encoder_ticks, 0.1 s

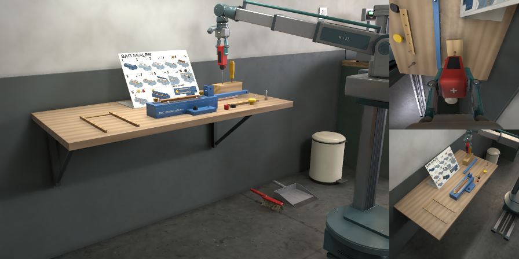R joints 71 102 204 203 1 -103 102, 328 -797 1069, 0 2 -100, 13 -99 -2, 41. Torso joints 630. Base. Camera 1687 866 1227, -55 -79 -27, -82 58 -1
2855,3206,204,203,2056,877,3208,41,630,0,0,2048

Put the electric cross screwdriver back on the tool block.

2855,3192,201,201,2054,893,3206,30,630,0,0,2048
